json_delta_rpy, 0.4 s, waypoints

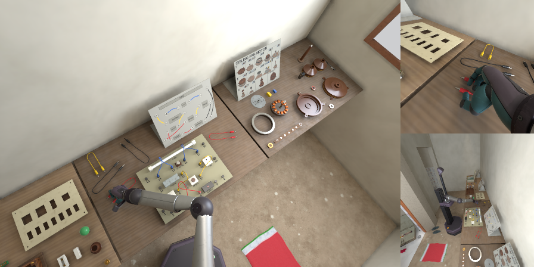R 604 312 19, -21 39 -90, 88 47 0, 8, tips 18 31 107, 18 64 108, 6 44 74, -10 40 66, -22 39 59. Base. Camera 355 14 1323, 35 -20 -91, -31 -95 9

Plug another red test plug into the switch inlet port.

{"arm": {"position": {"x": -0.5, "y": 2.6, "z": -22.8}, "rotation": {"roll": 0.0, "pitch": 0.1, "yaw": 1.0}, "thumb": {"thumb_x": 0.0, "thumb_y": 0.1, "thumb_z": 0.0}, "index": {"index_x": -0.1, "index_y": 0.3, "index_z": -0.5}, "middle": {"middle_x": 0.0, "middle_y": 0.2, "middle_z": 0.2}, "ring": {"ring_x": 0.0, "ring_y": -0.2, "ring_z": -0.5}, "little": {"little_x": 0.3, "little_y": 0.3, "little_z": -0.5}}, "base": {"forward": 0.2, "left": -0.1, "turn_left": 0.0}}
